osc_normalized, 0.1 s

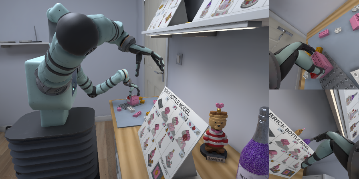R 413 -265 383, 16 -27 -95, 93 -27 23, 81, tips 13 -10 103, 18 89 104, 3 89 105. L 470 316 84, -1 1 -100, -90 -44 0, 65, tips 13 -1 105, 18 -80 106, 3 -79 106. Base. Camera 228 -883 504, 19 94 -29, 98 -20 -2

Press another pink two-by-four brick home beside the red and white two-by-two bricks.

[0.000, 0.000, 0.000, 0.000, 0.000, 0.000, -1.00, 0.000, 0.000, 0.000, 0.000, 0.000, 0.000, 0.000, 0.000, 0.000, -0.001, 0.002, 0.017, 0.000, 0.000, 0.000, -0.84, 0.000, 0.000, 0.000, 0.000, 0.000, 0.000, 0.000, 0.000, 0.000, 0.000, 0.000, 0.000]
